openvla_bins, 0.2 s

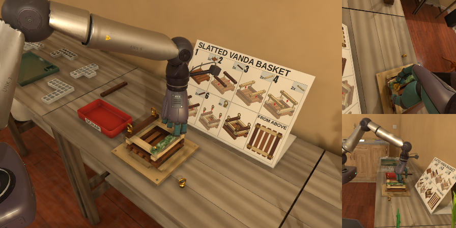R 26 27 870, -3 42 91, -2 91 -42, 36, tips 15 21 124, 24 73 125, 7 73 125, -10 40 65, -21 39 60. Base. Camera 672, -1 -79 -61

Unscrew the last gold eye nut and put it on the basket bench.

127 129 129 129 200 183 96 128 128 128 128 128 128 128 128 128 128 128 128 128 128 128 128 128 128
